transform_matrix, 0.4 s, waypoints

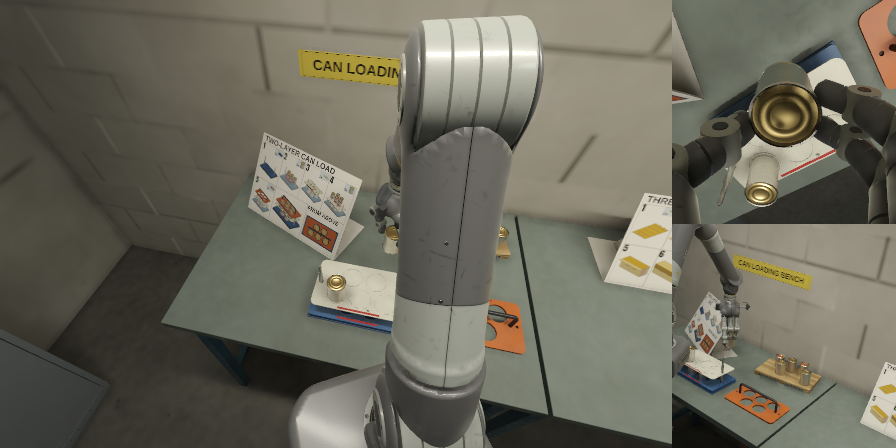R 493 -164 238, 0 0 -100, -91 -42 0, 43, tips 0 -34 175, 30 31 178, 0 32 178, -30 99 175. Base. Camera 15 135 927, 62 -18 -76, -28 -96 0
matrix: 0.419 -0.908 0.005 0.493 -0.908 -0.419 -0.004 -0.164 0.006 -0.003 -1.000 0.238; gripper: 0.043; thumb: 0.000 -0.034 0.175; index: 0.030 0.031 0.178; middle: 0.000 0.032 0.178; ring: -0.030 0.099 0.175
base: 0.000 0.000 0.000

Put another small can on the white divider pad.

matrix: 0.669 -0.744 -0.001 0.474 -0.744 -0.669 0.000 -0.051 -0.001 0.001 -1.000 0.236; gripper: 0.029; thumb: 0.000 -0.010 0.167; index: 0.030 0.012 0.172; middle: 0.000 0.012 0.172; ring: -0.030 0.100 0.175
